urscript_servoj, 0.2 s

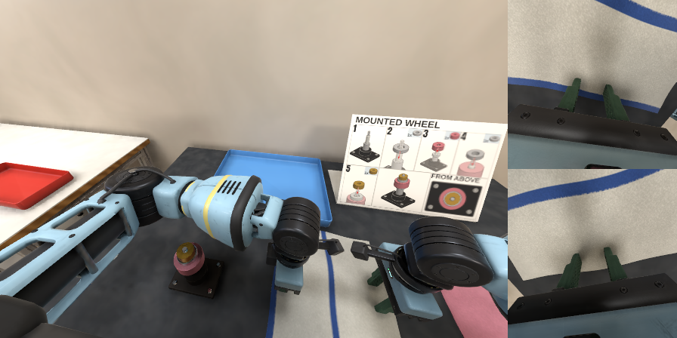R joints 104 59 -88 133 79 -88 -15, 367 -234 863, 0 0 -100, 100 -2 0, 40. L joints 105 10 -89 110 78 -93 9, 367 -27 864, 0 -1 -100, -100 1 0, 40. Torso joints 400. Base. Camera 199 16 1317, 77 14 -62, 18 -98 0
servoj([1.8168, 1.0322, -1.5352, 2.3264, 1.3767, -1.5307, -0.2549]) # right
rq_move(163) # right
servoj([1.8299, 0.1810, -1.5521, 1.9227, 1.3687, -1.6156, 0.1503]) # left
rq_move(162) # left
set_torso([0.400])
set_base([0.000, 0.000, 0.0000])

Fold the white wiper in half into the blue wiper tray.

servoj([1.8362, 1.0311, -1.5680, 2.3202, 1.3781, -1.5114, -0.2569]) # right
servoj([1.8228, 0.1806, -1.5588, 1.9151, 1.3638, -1.6090, 0.1440]) # left
set_base([0.000, 0.000, 0.0001])
